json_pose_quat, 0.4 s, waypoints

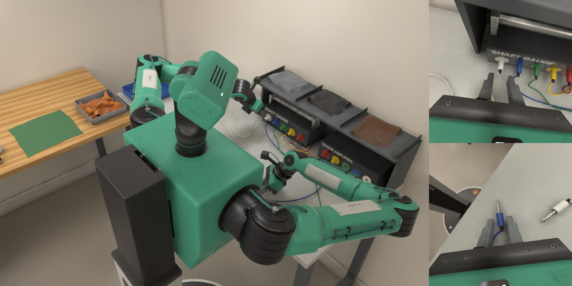R 391 71 857, -40 44 -80, 75 66 -2, 26. L 679 353 932, 60 -1 -80, 0 -100 1, 26. Base. Camera -343 -571 1891, 49 59 -64, 77 -64 0
{"right": {"position": [0.391, 0.071, 0.857], "rotation": [0.288, -0.395, -0.863, -0.122], "gripper": 0.026}, "left": {"position": [0.679, 0.353, 0.932], "rotation": [0.007, 0.949, 0.003, 0.314], "gripper": 0.026}, "base": [0.000, 0.000, 0.000]}

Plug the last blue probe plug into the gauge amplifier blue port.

{"right": {"rotation": [0.288, -0.394, -0.864, -0.125], "gripper": 0.015}, "left": {"rotation": [0.006, 0.949, 0.003, 0.315]}}
